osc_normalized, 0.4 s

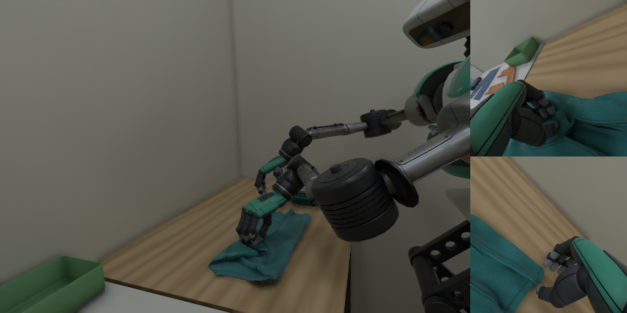R 562 -172 876, 0 1 -100, 98 17 1, 31, tips 15 24 124, 21 70 125, 4 70 126, -13 71 122, -28 73 109. L 527 101 831, 13 11 -99, -76 -62 -17, 12, tips 15 -35 123, 21 -61 125, 4 -64 125, -12 -60 122, -28 -62 109. Base. Camera 269 765 1160, 40 -90 -15, -91 -40 -6

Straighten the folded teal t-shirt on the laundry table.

[0.000, 0.000, 0.000, 0.000, 0.000, 0.000, 0.34, 0.000, 0.000, 0.000, 0.000, 0.000, 0.000, 0.000, 0.000, 0.000, 0.000, 0.000, 0.000, 0.000, 0.000, 0.000, -0.002, 0.004, -0.017, -0.003, -0.013, -0.013, 0.68, -0.002, 0.018, 0.006, 0.000, -0.007, 0.004, 0.000, 0.000, 0.000, 0.000, 0.007, 0.000, 0.000, 0.000, 0.000, 0.000, 0.000, 0.000]
